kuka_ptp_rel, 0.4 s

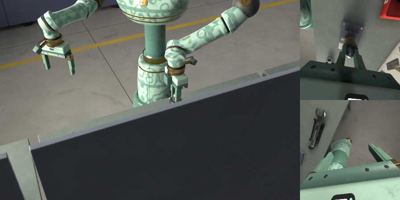R joints 8 1 5 91 42 -122 37, 379 -276 1091, 0 0 -100, 0 -100 0, 110. L joints 37 39 -87 91 66 -73 -143, 313 211 1024, 0 0 -100, 70 71 0, 23. Torso joints 708. Base. Camera 1418 590 1927, -72 -32 -62, -38 92 -4

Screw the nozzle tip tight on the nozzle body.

R: PTP_REL {A1 0.08, A2 0.04, A3 0.00, A4 -0.15, A5 0.01, A6 0.06, A7 -0.04}
L: PTP_REL {A1 -0.02, A2 -0.06, A3 0.07, A4 -0.08, A5 0.01, A6 -0.02, A7 0.15}
L: GRIP(36.3)
